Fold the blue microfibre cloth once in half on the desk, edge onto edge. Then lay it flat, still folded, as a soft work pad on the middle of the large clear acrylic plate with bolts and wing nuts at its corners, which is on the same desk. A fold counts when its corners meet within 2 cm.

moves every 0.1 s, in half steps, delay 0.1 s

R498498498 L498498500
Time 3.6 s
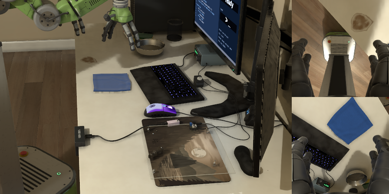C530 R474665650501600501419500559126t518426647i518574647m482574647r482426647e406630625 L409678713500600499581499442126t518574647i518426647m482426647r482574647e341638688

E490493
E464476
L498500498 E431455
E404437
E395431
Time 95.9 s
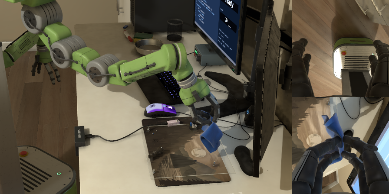C530 R553684540554584502583446514002t518494648i518512648m482509648r482491647e463663579 L371752734500600499581499442126t518574647i518426647m482426647r482574647e322709681

hold
hold
hold
hold
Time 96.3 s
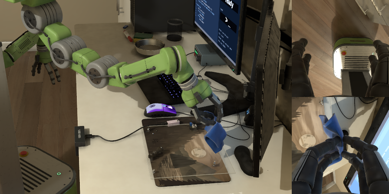C530 R555684540557582503581443514001t518494648i518512648m482509648r482491647e463664579 L371752734500600499581499442126t518574647i518426647m482426647r482574647e322709681

hold
hold
hold
hold
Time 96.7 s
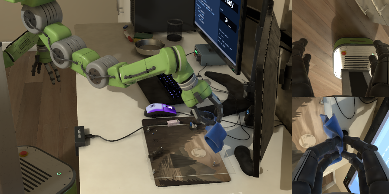C530 R555684540557582503581443514001t518494648i518512648m482509648r482491647e463664579 L371752734500600499581499442126t518574647i518426647m482426647r482574647e322709681

hold
hold
hold
hold
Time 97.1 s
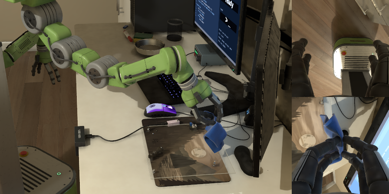C530 R555684540557582503581443514001t518494648i518512648m482509648r482491647e463664579 L371752734500600499581499442126t518574647i518426647m482426647r482574647e322709681

hold
hold
hold
R498500499
R499504497493492500500
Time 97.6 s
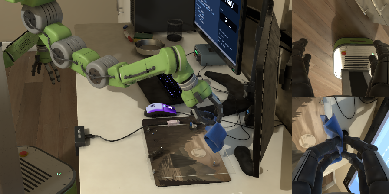C530 R555684540557582503581443514001t518494648i518512648m482509648r482491647e463664579 L371752734500600499581499442126t518574647i518426647m482426647r482574647e322709681

R500510493487482501500e505504496
R496516492484478502500
R491518492486480500500
R486514495491486499500 L498500499
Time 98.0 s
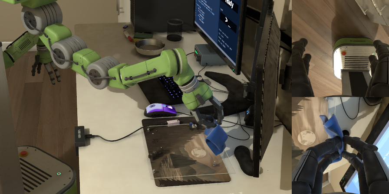C530 R555687539556583502579446528001t518494648i518512648m482509648r482491647e463665579 L371752734500600500581499442126t518574647i518426647m482426647r482574647e322710681

R482514498496492499500
R478512500
R478512500
R477510502500502500500
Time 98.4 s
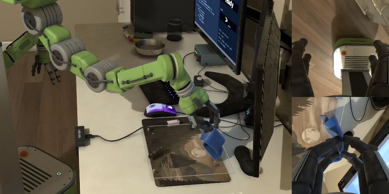C530 R551690538556583502577446534001t519494648i518512648m482509648r482491647e460669579 L371752734500600500581499442126t518574647i518426647m482426647r482574647e322710681

R476510503
R478508504503504499500
R480506501504504501500
R478508500503504502500
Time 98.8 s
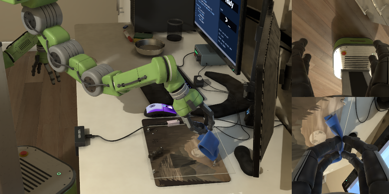C530 R547692539556583502578446532001t519494648i518512648m482509648r482491647e458673580 L371752734500600500581499442126t518574647i518426647m482426647r482574647e322710681

R478508500502504504500
R477508502502504504500
R479508503505504503500
R477510502505504503500
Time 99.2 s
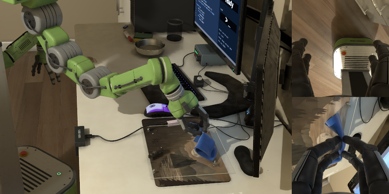C530 R543694539554584502580447528001t518494648i518512648m482509648r482491647e455676580 L371752734500600499581499442126t518574647i518426647m482426647r482574647e322710681

R478508500505504503500
R478510500504504505500
R480508501504504505500
R483508500503504507500
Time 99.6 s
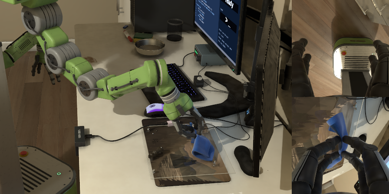C530 R539696539552585503582449524001t518494648i518512648m482509648r482491647e454677581 L371752734500600500581499442126t518574647i518426647m482426647r482574647e322710681

R483508500504504505500
R488506499
hold
hold
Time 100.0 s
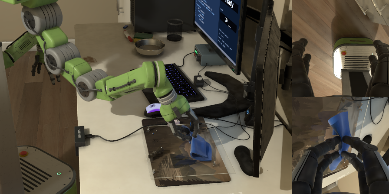C530 R536698539550587504584450521001t518494648i518512648m482509648r482491647e453678581 L371752734500600499581499442126t518574647i518426647m482426647r482574647e322710681

hold
hold
R501484503499502504500
R505470503499504509500
R509458501499504512500
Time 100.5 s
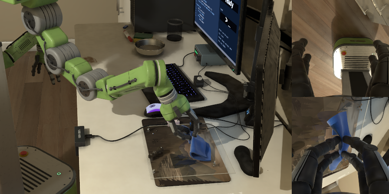C530 R537696539547588503586453520001t518494648i518512648m482509648r482491647e455675580 L371752734500600500581499442126t518574647i518426647m482426647r482574647e322710681

R513456499498504513500
R518454495499506516500
R521456495498508518500
R523462494498508518500
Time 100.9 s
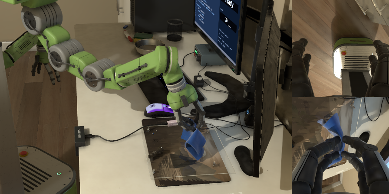C530 R540687538537593501591463517001t518494648i518511648m482509648r482491647e462663579 L371752734500600499581499442126t518574647i518426647m482426647r482574647e322710681

R522468496495502514500
R514478497487474508500
R503488499479444503500
R497494501476428500500
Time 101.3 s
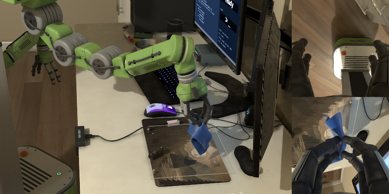C530 R543683537531595498589471535001t518494648i518511648m482509648r482490647e467654579 L371752734500600499581499442126t518574647i518426647m482426647r482574647e322710681

R496498499474424499500
R497496501474424499500
R497498501476424500500
R497498501476424500500
